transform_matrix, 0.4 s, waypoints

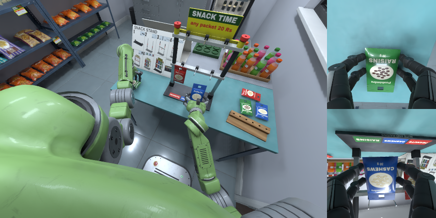R 523 7 118, 89 13 -45, -14 99 0, 70, tips 19 -45 147, 18 41 146, -18 41 146, -18 -45 146. L 562 475 17, 0 0 -100, -100 0 0, 70, tips 18 45 147, 18 -41 146, -18 -42 146, -18 44 147. Base. Camera 95 29 642, 47 21 -86, 40 -92 0
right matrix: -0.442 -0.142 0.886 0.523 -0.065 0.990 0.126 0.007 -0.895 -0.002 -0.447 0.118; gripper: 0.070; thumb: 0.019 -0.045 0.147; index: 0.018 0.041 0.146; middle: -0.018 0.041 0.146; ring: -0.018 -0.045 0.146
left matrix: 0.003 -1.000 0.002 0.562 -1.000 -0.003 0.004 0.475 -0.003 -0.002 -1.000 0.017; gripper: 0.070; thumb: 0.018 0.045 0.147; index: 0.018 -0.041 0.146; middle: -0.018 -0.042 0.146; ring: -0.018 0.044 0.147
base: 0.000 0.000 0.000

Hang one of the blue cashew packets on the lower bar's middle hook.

right matrix: -0.339 -0.131 0.931 0.522 -0.043 0.991 0.124 0.062 -0.940 0.002 -0.342 0.118; gripper: 0.055; thumb: 0.019 -0.041 0.146; index: 0.018 0.033 0.146; middle: -0.018 0.033 0.146; ring: -0.018 -0.036 0.146
left matrix: 0.003 -1.000 0.002 0.562 -1.000 -0.003 0.003 0.475 -0.003 -0.002 -1.000 0.017; gripper: 0.056; thumb: 0.018 0.040 0.147; index: 0.018 -0.032 0.146; middle: -0.018 -0.033 0.146; ring: -0.018 0.034 0.146
